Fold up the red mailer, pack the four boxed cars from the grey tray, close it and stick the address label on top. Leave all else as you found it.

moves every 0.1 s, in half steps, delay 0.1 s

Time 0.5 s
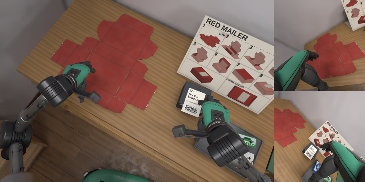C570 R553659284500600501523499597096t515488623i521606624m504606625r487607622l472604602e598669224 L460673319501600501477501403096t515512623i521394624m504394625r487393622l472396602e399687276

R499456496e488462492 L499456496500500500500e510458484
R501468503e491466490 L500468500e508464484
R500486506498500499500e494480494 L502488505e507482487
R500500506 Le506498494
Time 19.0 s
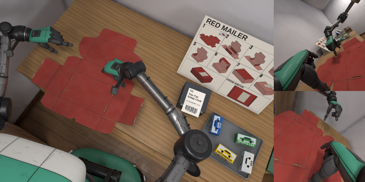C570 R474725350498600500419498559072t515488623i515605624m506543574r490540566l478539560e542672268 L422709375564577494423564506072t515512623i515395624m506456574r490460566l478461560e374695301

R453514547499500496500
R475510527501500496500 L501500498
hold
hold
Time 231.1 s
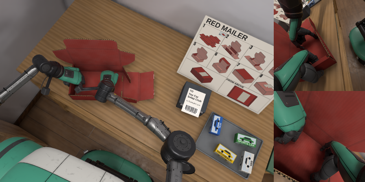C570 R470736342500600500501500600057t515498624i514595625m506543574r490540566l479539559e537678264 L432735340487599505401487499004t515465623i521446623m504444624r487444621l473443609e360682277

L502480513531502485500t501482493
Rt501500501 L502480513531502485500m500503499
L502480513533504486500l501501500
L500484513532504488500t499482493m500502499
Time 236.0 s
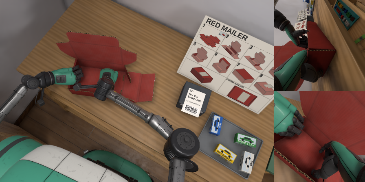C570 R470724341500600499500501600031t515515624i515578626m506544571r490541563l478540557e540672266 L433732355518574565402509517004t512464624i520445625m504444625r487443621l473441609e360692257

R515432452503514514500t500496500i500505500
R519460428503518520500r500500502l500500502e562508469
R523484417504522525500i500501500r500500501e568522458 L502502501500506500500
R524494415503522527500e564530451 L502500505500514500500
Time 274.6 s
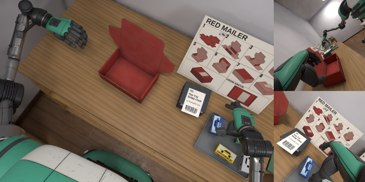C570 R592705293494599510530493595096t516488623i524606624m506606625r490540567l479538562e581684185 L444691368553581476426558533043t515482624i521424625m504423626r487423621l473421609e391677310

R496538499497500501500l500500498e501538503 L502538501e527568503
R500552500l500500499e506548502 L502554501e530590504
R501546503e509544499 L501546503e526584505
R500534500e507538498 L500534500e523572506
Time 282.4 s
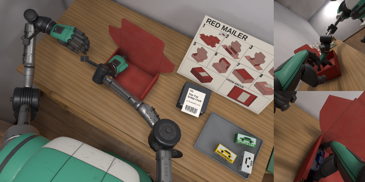C570 R480733363496599510556493583094t515493624i524602625m506601626r490540563l479539558e527680274 L444702368554581476426558532043t515482624i521424625m504423626r487423621l473421609e399698311

Rr500499503l500500502
hold
Rr500501501
Rr500501501
R500494500r500501501
R498476499
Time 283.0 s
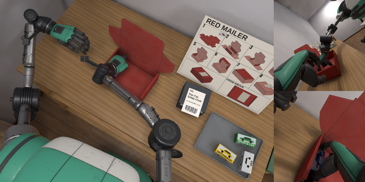C570 R480733363496599510556493583094t515493624i524602625m506601626r490540565l478539559e527680274 L444702368554581476426558532043t515482624i521424625m504423626r487423621l473421609e399698311

R494456498r500500501
R493444495
R496438492
R514424486498500499500e528452506
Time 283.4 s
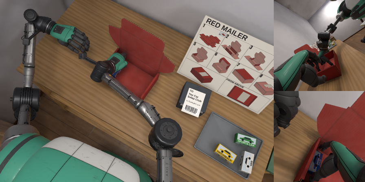C570 R479724362496599511556493583094t515493624i524602625m506601626r490540566l478539559e528676275 L444702368554581476426558532043t515482624i521424625m504423626r487423621l473421609e399698311

R533414474496498499500t500497499i500502500m500503500e550438503
R559426460494492498500t500496499i500503500m500504500e585442488
R579452445496486501500i500503499e610466471
R592474438496482501500e624486455
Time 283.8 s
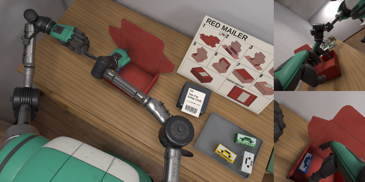C570 R487710356497600509553494585096t515489624i524604625m506604626r490540566l478539559e543666273 L444702368554581476426559532043t515482624i521424625m504423626r487423621l473421609e399698311

R596486433497478501500e625498441
R598492433497478501500i500503499e619504428
R600492434497478501500e610504418
R599492438497478501500e599502412
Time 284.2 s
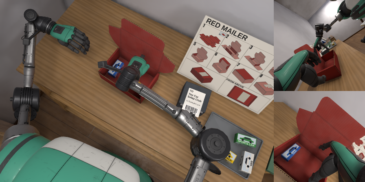C570 R509706341495600507539495592096t515489623i524603625m506605626r490540566l478539559e567666259 L444702368554581476426559532043t515482624i521424625m504423626r487423621l473421609e399698311

R599490438497478501500e591500405
R595488436497478501500e581498397
R595488432497476501500e571498390
R597488431499474502500e562496380
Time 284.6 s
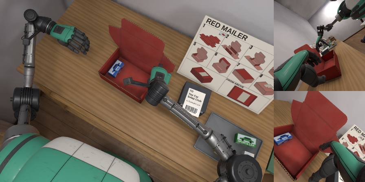C570 R525704330494600506526496596096t515489623i524604625m506605626r490540566l478539559e583666239 L444702368554581476426559532043t515482624i521424625m504423626r487423621l473421609e399698311

R599492431499472502500
R591496435500468500500
R577500438501464498500
R564500446501462498500
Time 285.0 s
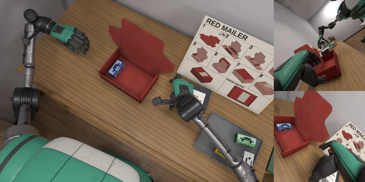C570 R544703316492600505505495600096t515489623i524604625m506605626r490540566l478539559e592666215 L444702368554581476426559532043t515482624i521424625m504423626r487423621l473421609e399698311

R554502451501462498500
R550502454501462498500
R549502452501462498500
R550500450503462499500
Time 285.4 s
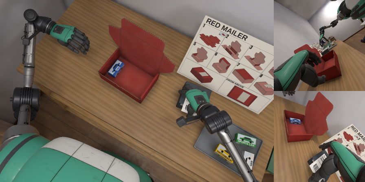C570 R555703306493600504479495598096t515489623i524604625m506605626r490540566l478539559e593665200 L444702368554581476426559532043t515482624i521424625m504423626r487423621l473421609e399698311

R549498452503460497500
R547502451501460496500
R547504453501462496500
R548506454501462498500
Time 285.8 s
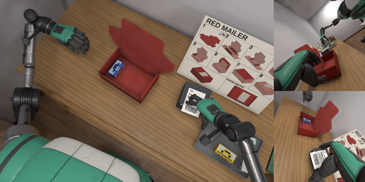C570 R565703296494600504453493588096t515489623i524604625m506605626r490540566l478539559e592664191 L444702368554581476426559532043t515482624i521424625m504423626r487423621l473421609e399698311

R550504454501460498500
R552506449501460498500
R556508444503462497500
R563518436503468497500
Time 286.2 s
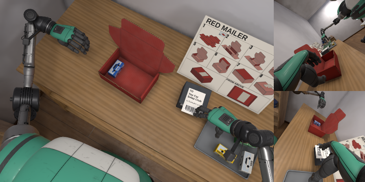C570 R575705286494600504431493572096t515489623i524604625m506605626r490540566l478539559e590663186 L444702368554581476426559532043t515482624i521424625m504423626r487423621l473421609e399698311

R569530427501474498500
R570542423498484499500
R567546424
R557544435
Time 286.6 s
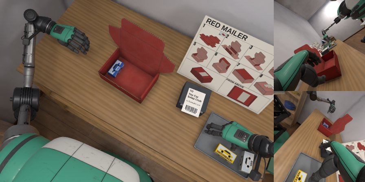C570 R589711272494600504421493561096t515489623i524604625m506605626r490540566l478539559e588661178 L444702368554581476426559532043t515482624i521424625m504423626r487423621l473421609e399698311

R544534450
R525518473
R510506489
hold
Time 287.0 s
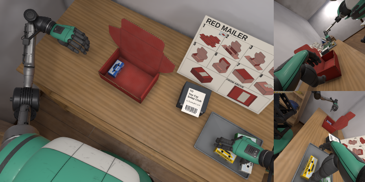C570 R596717263494600504421493561096t515489623i524604625m506605626r490540566l478539559e587660175 L444702368554581476426558532043t515482624i521424625m504423626r487423621l473421609e399698311

hold
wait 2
R497498501
hold
hold
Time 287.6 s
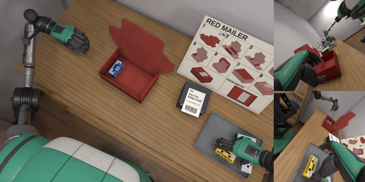C570 R596717263494600504421493561096t515489623i524604625m506605626r490540566l478539559e587660175 L444702368553581476426558532043t515482624i521424625m504423626r487423621l473421609e399698311

hold
R504512501
R508528503
R511544504503500499500
R511548504
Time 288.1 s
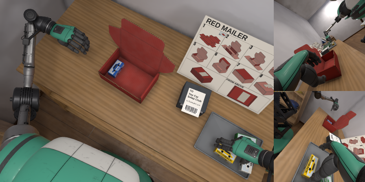C570 R597720264494600504421493561096t515489623i524604625m506605626r490540566l478539559e587661176 L444702368554581476426558532043t515482624i521424625m504423626r487423621l473421609e399698311

R508548503
R504542501500500500500
R500534500
R502524501
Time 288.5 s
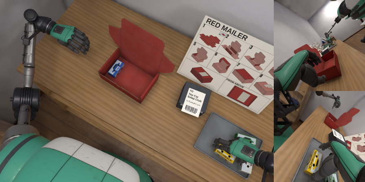C570 R598730264495600504421493561096t515489623i524604625m506605626r490540566l478539559e588663178 L444702368553581476426558532043t515482624i521424625m504423626r487423621l473421609e399698311

R500514500
R501506498
hold
Rt500502501i500498501m500498500
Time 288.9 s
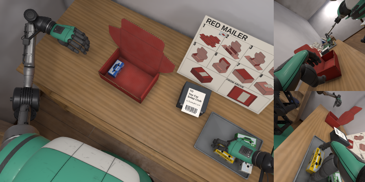C570 R599733264495600505421493561096t515489623i524604625m506605626r490540566l478539559e588664178 L444702368553581476426558532043t515482624i521424625m504423626r487423621l473421609e399698311

Rt500507501i500492500m500492499
Rt500512501i500489500m500489500
Rt500513501i500490500m500488500
Rt500502501i500501500m500495500
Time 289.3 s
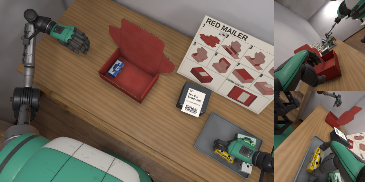C570 R599732264495600505421493561084t515496625i524595625m506595625r490540566l478539559e588663178 L444702368553581476426558532043t515482624i521424625m504423626r487423621l473421609e399698311

Rt500499500i500498500m500499500
Rt499503501i500494501m500497500r500500498l501501498
Rt500514502i500490501m500492500r500500497
Rt500517502i500491501m500491500l501501497
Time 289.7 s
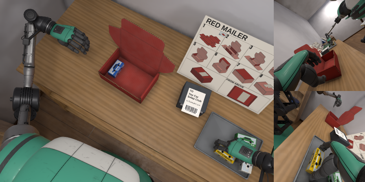C570 R599732264495600505421493561080t515497626i524592626m506592625r490540564l479539558e588663178 L444702368553581476426558532043t515482624i521424625m504423626r487423621l473421609e399698311

Rr500500497
R500498500t501513501i499491500r500500497l500500498
R500488500r500500497l500500498
R501472498r500500497l500500498
R501444498
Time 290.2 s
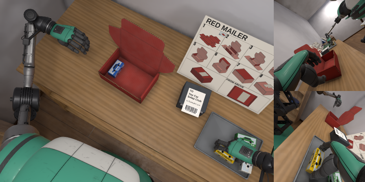C570 R599731264495600505421493561078t515499626i524591626m506591626r490540561l479540555e588663178 L444702368553581476426558532043t515482624i521424625m504423626r487423621l473421609e399698311

R494422504t500514501i500493500r500501497l500501498
R477410524
R456410546
R444416561500504500500r500501498l500501498
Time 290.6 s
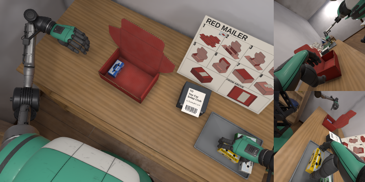C570 R596716267495600505421493561077t515499625i524591626m506591626r490541558l478541553e588661178 L444702368553581476426558532043t515482624i521424625m504423626r487423621l473421609e399698311

R439424563499510502500
R435444564499520502500
R431466562498530499500r499502499
R434488559498536499500e508500520
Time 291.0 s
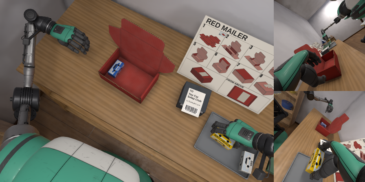C570 R583702280495600504427493568077t515499625i524591625m506591626r490542556l478542551e590663183 L444702368553581476426558532043t515482624i521424625m504423626r487423621l473421609e399698311

R439498557500538500500e506498519
R444502554500538500500
R444502554499538502500
R444502554499540502500
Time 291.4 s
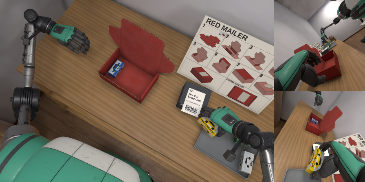C570 R571702292497600504447495585077t515499625i524591625m506591626r490543556l478542551e591663189 L444702368553581476426558532043t515482624i521424625m504423626r487423621l473421609e399698311

R443502554500540500500
R443504552498538499500
R445504553498538499500
R445502553500540500500
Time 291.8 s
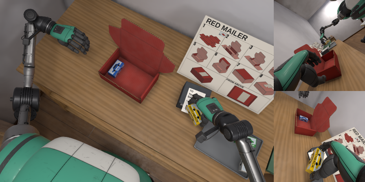C570 R559703304497600503475497597077t515499625i524591625m506591626r490543556l478542551e593665199 L444702368553581476426558532043t515482624i521424625m504423626r487423621l473421609e399698311

R441500551500540500500e499500574
R441500553498540499500
R439500557498538499500
R432502559500538500500
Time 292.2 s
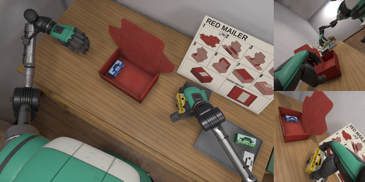C570 R549703313498600503499497600077t515499625i524591625m506591626r490543556l478542551e591665216 L444702368553581476426558532043t515482624i521424625m504423626r487423621l473421609e399698311

R422504559501538498500
R411506559501534498500e452500621
R402508560501530498500e442498620
R399512562501526498500e428498617
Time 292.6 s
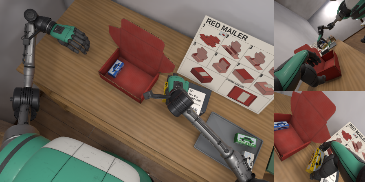C570 R533704326499600503523497597077t515499625i524591625m506591626r490543556l478542551e583666240 L444702368553581476426558532043t515482624i521424625m504423626r487423621l473421609e399698311

R397512561501526498500e418502611
R399510562503526497500e406500602
R399510562503526497500e397500593
R403508563503526497500e390498582
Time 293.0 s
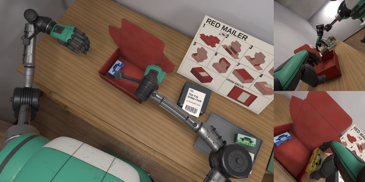C570 R512706338501600503541496591077t515499625i524591625m506591626r490543556l478542551e565666261 L444702368553581476426558532043t515482624i521424625m504423626r487423621l473421609e399698311

R406512562503524499500e383500571
R417532560503520499500e391510555
R431556550503514497500e404520536
R456580535t501514502i499492501m500494499e436534519
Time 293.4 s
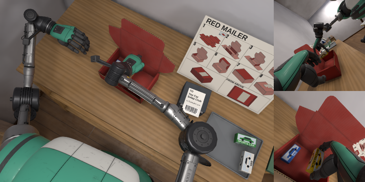C570 R494711351503600504555495584077t515499625i524591625m506591626r490543556l478542551e542667273 L444702368553581476426558532043t515482624i521424625m504423626r487423621l473421609e399698311

R478584520e464536506
R495580509502500501500e485538499
R501564504e493530495
R500548500e497522497
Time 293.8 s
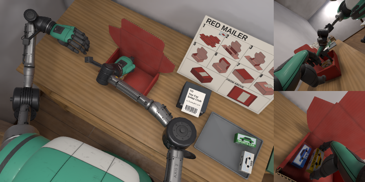C570 R490726355504600505556493582078t515499626i524591626m506592625r490543556l478542551e537674274 L444702368553581476426558532043t515482624i521424625m504423626r487423621l473421609e399698311

R502532501t501510501i499494500m500495500
R502516501t500503501i500498500m500498500
Rt500499500i500501500m500501500
Rt500499500i500501500
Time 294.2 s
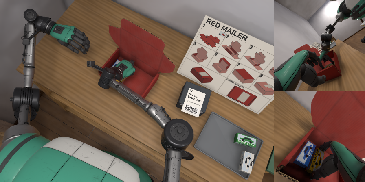C570 R490732355504600505556493582080t516497626i524592626m506592625r490543556l478542551e536676273 L444702368554581476426558532043t515482624i521424625m504423626r487423621l473421609e399698311

Rt500499500i500502500m500502500
Rt500499500i500502500m500502500
Rt500499500i500503501m500503500
Rt500499500i500502500
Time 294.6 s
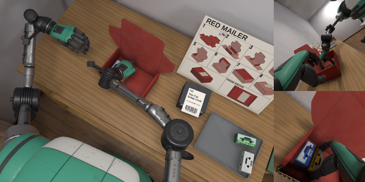C570 R490732355504600505556493583085t515495625i524595626m506595625r490543556l478542551e536676273 L444702368554581476426558532043t515482624i521424625m504423626r487423621l473421609e399698311

hold
hold
Rt500499500i500504500m500505500r500498504l500499503
Ri500505500r500499504
Rr500498507l501498506
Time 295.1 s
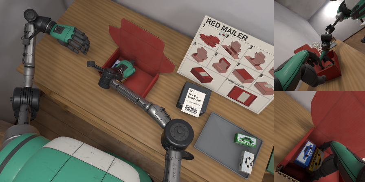C570 R490732355504600505556493582091t515493625i524600626m506600625r490542559l478541553e536676273 L444702368554581476426558532043t515482624i521424625m504423626r487423621l473421609e399698311

Rr500500504l501499504
Rt500499500r500500504l500500503
Rr500500502l500500502
R500488500r500500502l501499502
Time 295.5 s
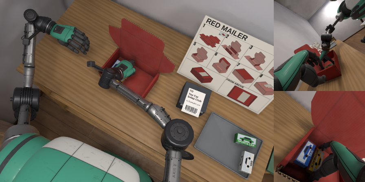C570 R490732355504600505556493582093t515493625i524601626m506601625r490541564l478540557e536676273 L444702368554581476426558532043t515482624i521424625m504423626r487423621l473421609e399698311

R500464500l501499502
R501446498r500500501
R501440498r500499501
R509432493
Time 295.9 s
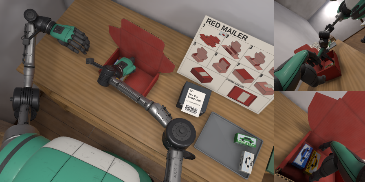C570 R490724355504600506556493582093t515493624i524601626m506601625r490541565l479539559e538673274 L444702368554581476426558532043t515482624i521424625m504423626r487423621l473421609e399698311

R523414483497498501500e536458494
R546414466497492501500t500496499i500504499m500504500e566458481
R573432450497484501500e598470463
R592460439498476499500e618488443
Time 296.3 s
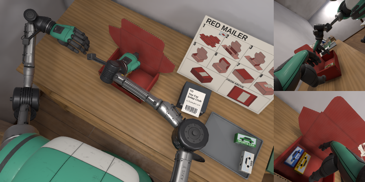C570 R498708349503600505552494585096t515490624i524604625m506604625r490540566l479539559e550665270 L444702368554581476426559532043t515482624i521424625m504423626r487423621l473421609e399698311

R599482436498470499500e622498427
R597490437498468499500m500501500e613500415
R595492436498468499500e604502406
R596490434498468499500e592500397
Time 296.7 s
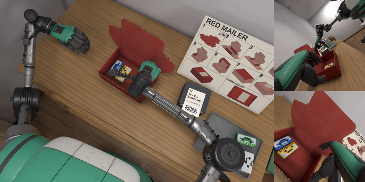C570 R520705335503600506530494595096t515489623i524605625m506605625r490540566l479539559e573665254 L444702368554581476426559532043t515482624i521424625m504423626r487423621l473421609e399698311

R596492433498466499500e584500385
R596494433498466499500e573500380
R593496436498466499500e558500379
R587498442500464500500e544498384
